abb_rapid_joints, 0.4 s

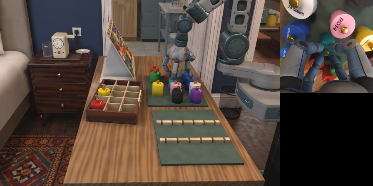R joints 28 -21 -7 145 10 37 4, 445 -150 86, 7 -14 -99, 95 -28 11, 26, tips 0 -22 157, 23 0 157, 0 23 157, -23 0 158. Torso joints 596. Base. Camera 684 1111 585, -5 -90 -43, -100 4 2
MoveAbsJ [27.5,-21.3,-7.1,145.0,9.6,36.5,4.5], vmax, fine, tool0;
g_MoveTo 26.5;
Set_thumb [0.0,-22.4,157.1];
Set_index [22.7,0.0,157.0];
Set_middle [0.0,23.1,157.4];
Set_ring [-23.3,0.0,157.7];
Set_torso [595.5];
Set_base [0.0,0.0,0.0];

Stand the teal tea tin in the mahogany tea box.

MoveAbsJ [27.5,-21.3,-6.9,145.3,9.6,35.9,4.6], vmax, fine, tool0;
g_MoveTo 0.0;
Set_thumb [0.0,-11.6,152.3];
Set_index [5.8,0.0,149.7];
Set_middle [0.0,5.8,149.6];
Set_ring [-5.5,0.0,149.4];
